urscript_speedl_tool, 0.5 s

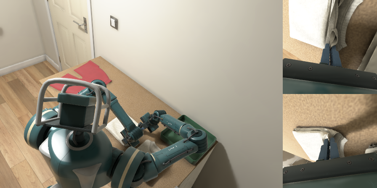R 94 1055 835, -42 87 25, 64 47 -61, 4. L 0 1056 737, -23 88 42, 64 46 -62, 4. Base. Camera 1097, 6 67 74, 100 -9 0

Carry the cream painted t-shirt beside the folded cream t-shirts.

speedl(in_tool([0.000, 0.000, 0.000, 0.00, 0.00, 0.00]), a=5) # right
rq_move(213) # right
speedl(in_tool([0.000, 0.000, 0.000, 0.00, 0.00, 0.00]), a=5) # left
rq_move(213) # left
set_base([0.000, 0.000, 0.000])
